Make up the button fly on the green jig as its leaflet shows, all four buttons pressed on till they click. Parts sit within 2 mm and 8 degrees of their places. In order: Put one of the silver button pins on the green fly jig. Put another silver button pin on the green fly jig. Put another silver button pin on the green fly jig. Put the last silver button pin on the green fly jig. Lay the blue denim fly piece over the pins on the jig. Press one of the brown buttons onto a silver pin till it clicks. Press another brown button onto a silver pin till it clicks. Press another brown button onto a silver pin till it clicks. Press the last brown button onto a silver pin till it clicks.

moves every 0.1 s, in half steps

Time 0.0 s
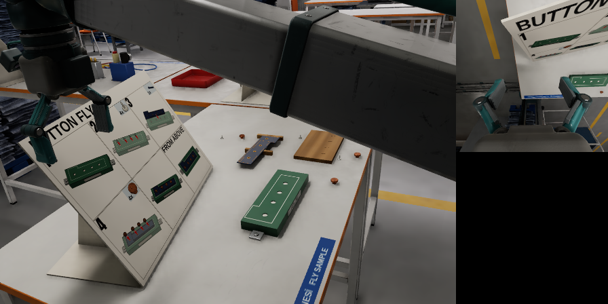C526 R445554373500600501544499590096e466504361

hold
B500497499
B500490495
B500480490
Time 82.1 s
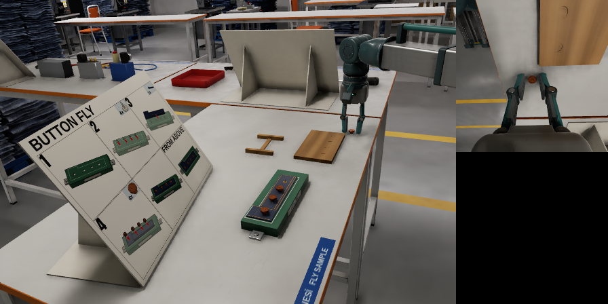C526 R584614509499600501410499544027e597557487

R500502500500500500473
hold
R500500500
hold
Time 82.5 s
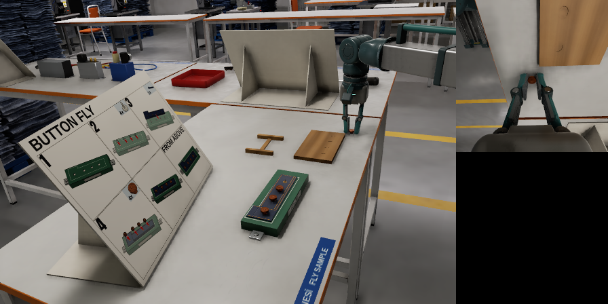C526 R584614509499600501410499544016e597558487

hold
hold
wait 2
R500490500
R500476500
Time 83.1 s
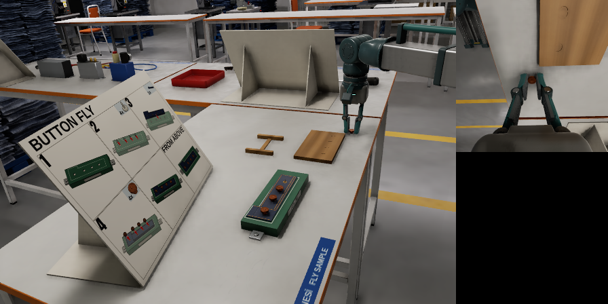C526 R584613509499600501410499544015e597557487

R494452495
R485438483
R463444456
R443462427
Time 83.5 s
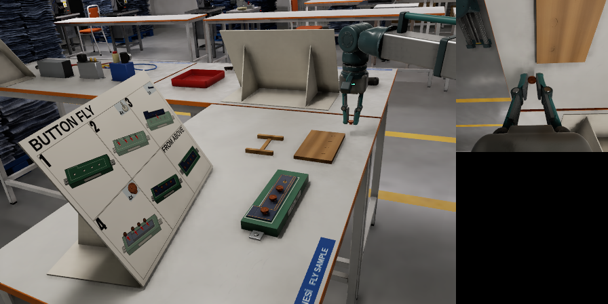C526 R582605507499600501410499544015e595550485

R427482405
R419496396
R416502393
R415502395
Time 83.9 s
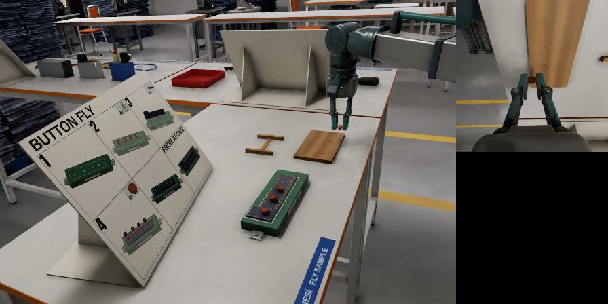C526 R568602490500600501410499544015e584548470

R413500394
R413500391
R413500391499500502500
R414502392
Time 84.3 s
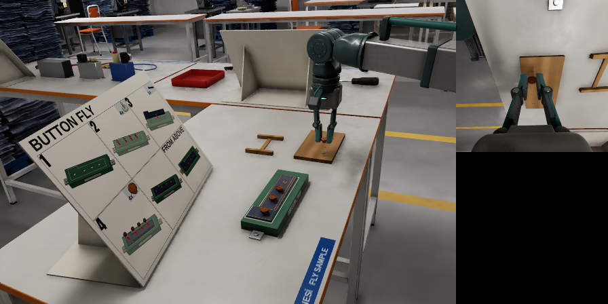C526 R554603471500600501410499544015e572548453

R416502396
R418500397
R416500396
R418502397
